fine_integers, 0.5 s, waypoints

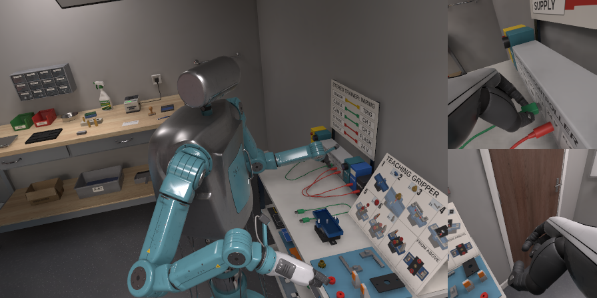R 399 -361 263, 39 60 -70, 84 -54 0, 12, tips 17 28 106, 18 66 108, 6 43 74. L 430 536 47, 45 23 -86, 45 -90 -1, 3, tips 15 -35 124, 16 -60 125, 7 -45 63. Base. Camera 425 -960 933, -30 84 -45, 95 28 -13
39884,-36059,26257,-22793,-12443,-9664,1153,1691,2809,10600,1760,6575,10796,647,4350,7434,43036,53551,4701,-28347,-6623,-7666,282,1507,-3458,12371,1590,-5998,12494,672,-4483,6263,0,0,0

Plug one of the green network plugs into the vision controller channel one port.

39913,-36007,26250,-22795,-12443,-9659,1160,1655,2735,10598,1761,6561,10798,647,4364,7378,44520,53382,4689,-28346,-6604,-7690,0,2012,-6164,11167,2117,-3228,11113,668,-4472,6307,2,2,0
